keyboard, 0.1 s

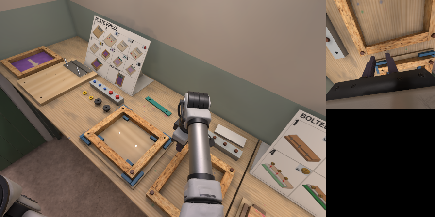R 115 547 312, -1 100 -1, -62 -1 -79, 30. Base. Camera 644, 6 74 67, 100 -8 0

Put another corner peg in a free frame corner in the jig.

> d18 w9
